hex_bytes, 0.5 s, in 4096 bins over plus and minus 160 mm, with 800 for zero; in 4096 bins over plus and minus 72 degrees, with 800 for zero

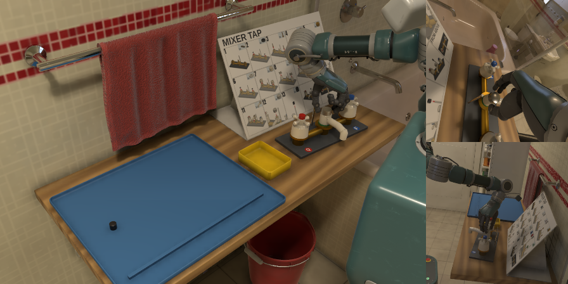R 330 605 1038, 0 100 0, 100 0 10, 35, tips 15 22 124, 24 72 125, 7 72 125, -10 40 66, -22 39 59. Base. Camera 698, 0 57 82, 100 -1 0

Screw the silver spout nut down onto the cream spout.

80B8067FA7FD8033E1A19800800800800800800800800800800800800800800800800800800
